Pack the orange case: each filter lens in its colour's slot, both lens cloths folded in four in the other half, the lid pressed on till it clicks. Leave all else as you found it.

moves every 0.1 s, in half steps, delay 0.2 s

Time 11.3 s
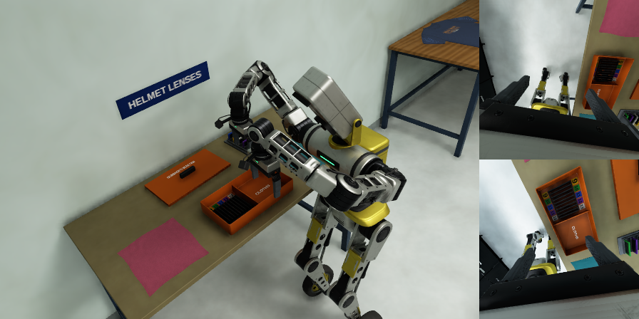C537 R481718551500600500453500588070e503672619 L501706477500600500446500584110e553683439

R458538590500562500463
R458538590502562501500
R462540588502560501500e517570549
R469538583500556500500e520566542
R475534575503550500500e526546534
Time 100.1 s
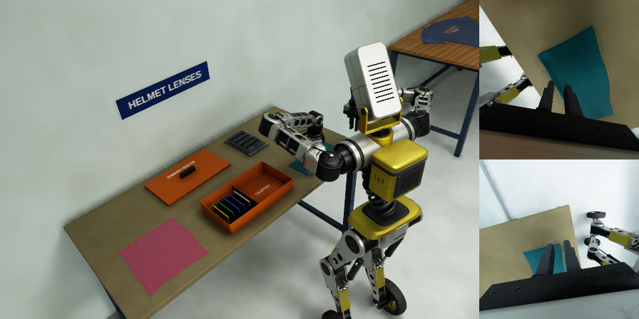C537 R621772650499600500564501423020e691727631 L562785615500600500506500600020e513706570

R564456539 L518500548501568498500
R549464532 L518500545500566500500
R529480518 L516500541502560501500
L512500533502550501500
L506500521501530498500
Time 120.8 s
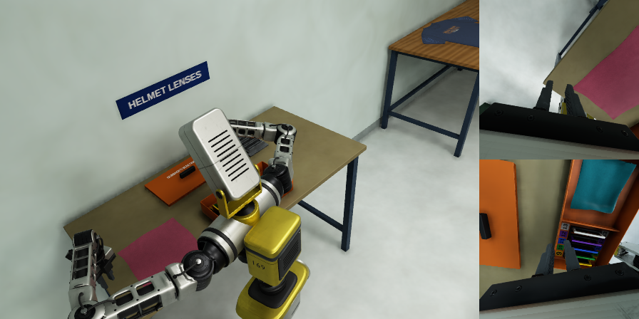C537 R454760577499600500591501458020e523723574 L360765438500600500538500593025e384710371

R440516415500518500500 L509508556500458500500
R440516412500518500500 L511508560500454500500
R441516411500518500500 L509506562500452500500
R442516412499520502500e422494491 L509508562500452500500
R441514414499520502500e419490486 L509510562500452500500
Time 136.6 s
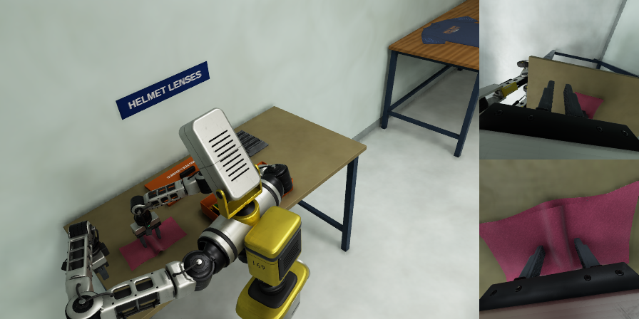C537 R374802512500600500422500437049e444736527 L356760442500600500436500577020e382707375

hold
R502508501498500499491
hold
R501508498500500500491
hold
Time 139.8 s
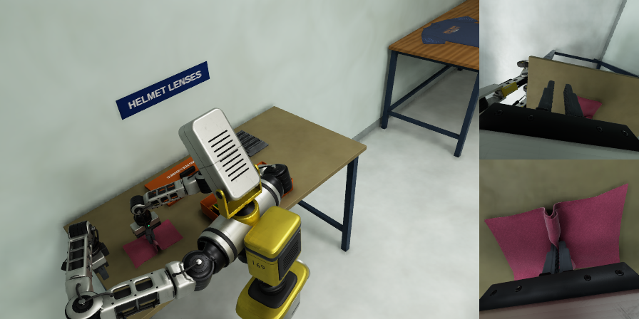C537 R375801512500600500422500437003e444736528 L356760442500600500436500577020e382707375

R499484502
hold
hold
hold
R500478500
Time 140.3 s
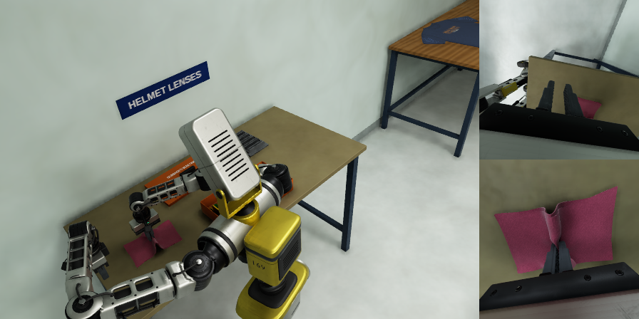C537 R374798512500600500422500437003e444734529 L356760442500600500436500577020e382707375

R499454502
R499446502
R501452498
R500472497
R500490500
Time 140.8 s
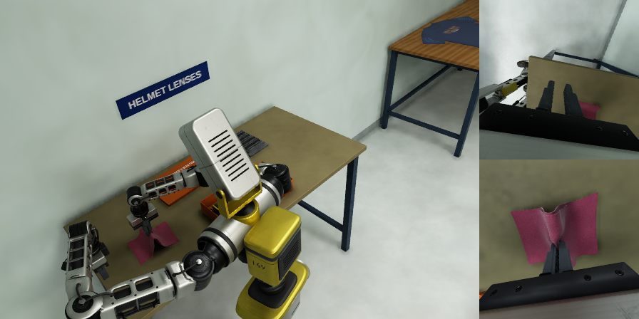C537 R374787512500600500422500437003e444729531 L356760442500600500436500577020e382707375

R500500500
hold
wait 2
R500470500
R500440500
R499420502
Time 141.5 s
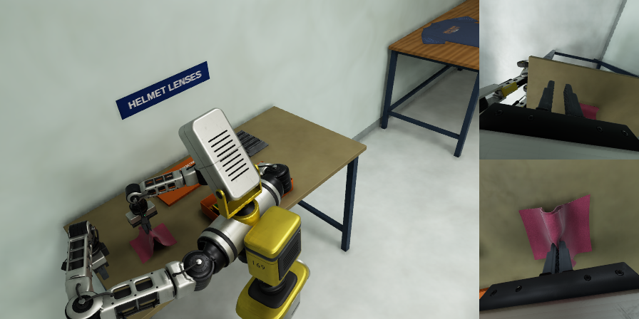C537 R374784512500600500422500437003e444727531 L356760442500600500436500577020e382707375

R500416503
R511412506
R524416512
R546432522
R570452531
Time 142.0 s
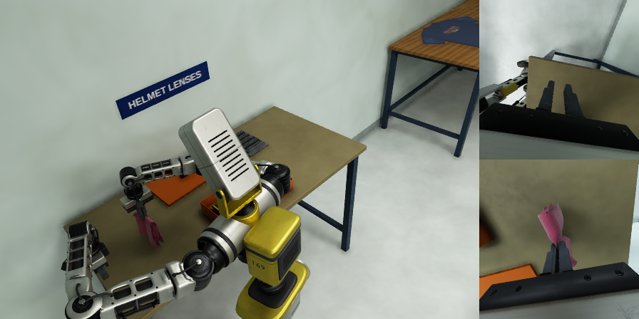C537 R377761513500600501422500437003e445716534 L356760442500600500436500577020e382707375

R587476542
R596494547500498497500e572496586
R599504546e583498582
R600506545498498499500
R600510545
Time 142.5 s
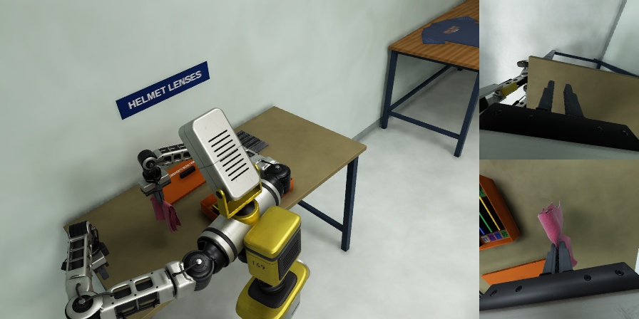C537 R399755524499600501423500436003e463714556 L356760442500600500436500577020e382708375

R602510546
R602508546500498497500
R600504545
R600506545
R599510546
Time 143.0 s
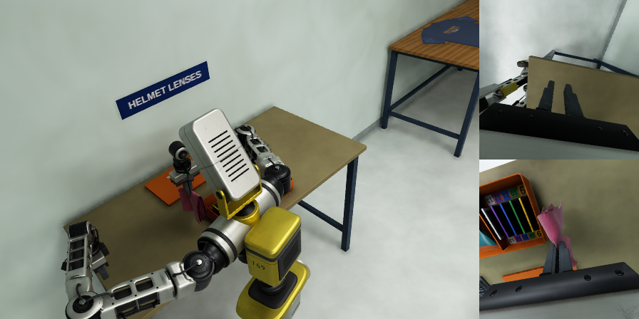C537 R427756536499600501424500435003e488717571 L356760442500600500436500577020e382708375

R599510546498498499500
R599508546
R599508546501498498500
R594510546
R589514546
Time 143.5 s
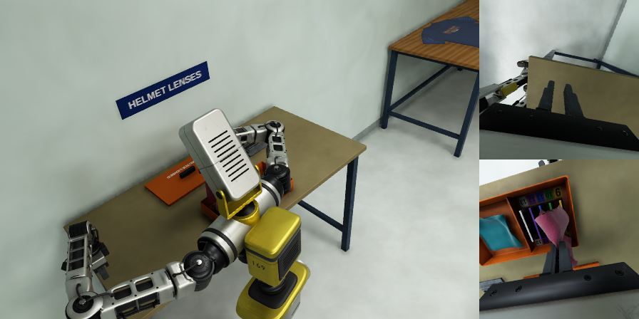C537 R453758548499600501425500434003e519719574 L356760442500600500436500577020e382708375

R585520548498498499500
R581526550
R575532553
R568540553
R562544550
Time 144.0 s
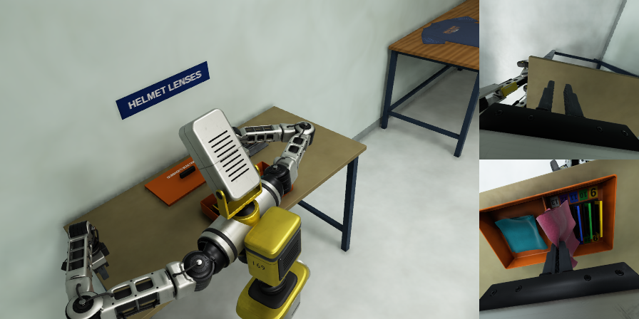C537 R476765561500600500426500433003e548719565 L356760442500600500436500577020e382708375

R556544548
R550544546
R544546544
R541548541
R538550536
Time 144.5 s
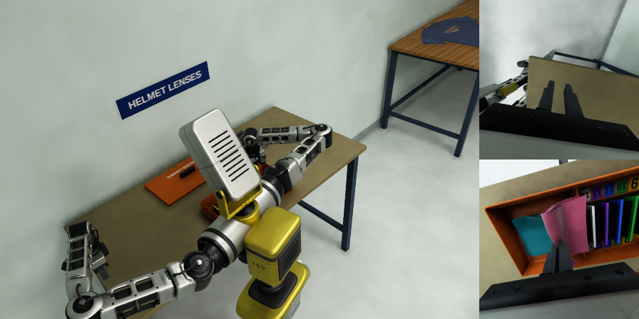C537 R491777574500600500426500433003e561716556 L356760442500600500436500577020e382708375

R535550533
R536550532
R536548529
R534546528
R528540525
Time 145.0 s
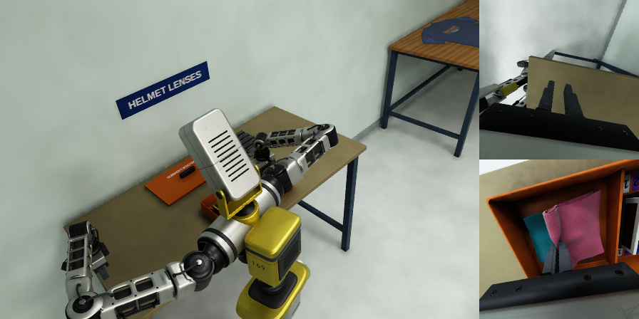C537 R501791583500600500426500433003e563714553 L356760442500600500436500577020e382708375

R517524517
hold
hold
hold
hold
R500500500500500500522
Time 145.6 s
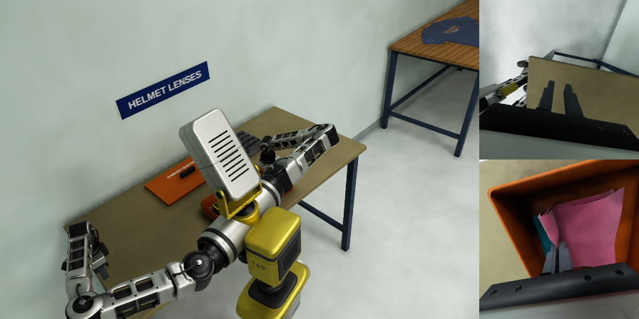C537 R505796586500600500426500433003e563714553 L356760442500600500436500577020e382708375

hold
hold
hold
hold
hold
R502498501
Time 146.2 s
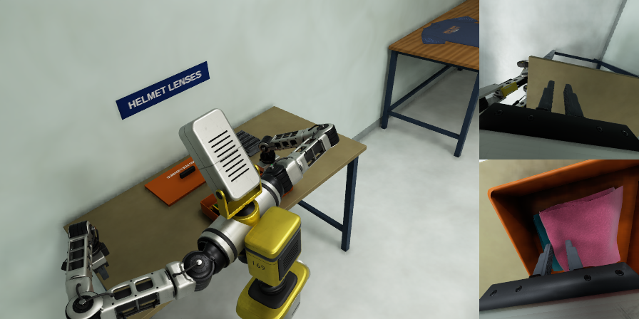C537 R505796586500600500426500433025e563714553 L356760442500600500436500577020e382708375

R510494510
R518484519
R516466515
R508446506
R498432499e513504487
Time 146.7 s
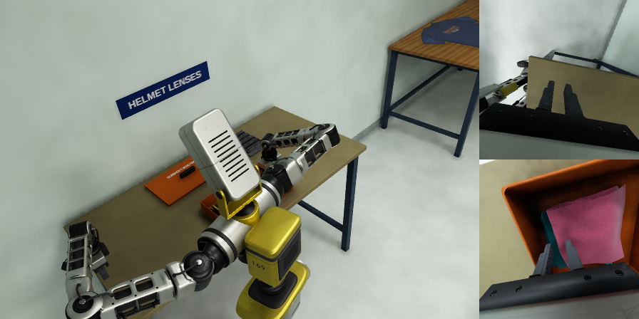C537 R508792589500600500426500433025e565713552 L356760442500600500436500577020e382708375

R492428494
R484426487
R478424482
R478432482
R484448485
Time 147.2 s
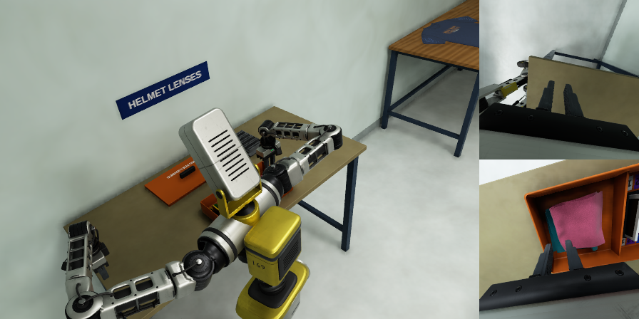C537 R505772587500600500426500433025e567714550 L356760442500600500436500577020e382707375

R492472491
hold
R499500502
hold
R500500500
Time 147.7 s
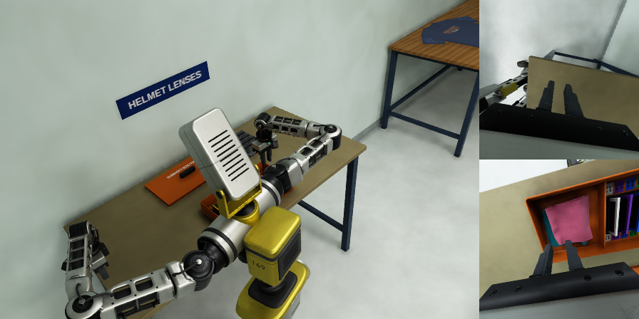C537 R503765585500600500426500433025e566714550 L356760442500600500436500577020e382707375

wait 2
B500500498
B499500492
B498500484
B498500475
L502500501 B497500466
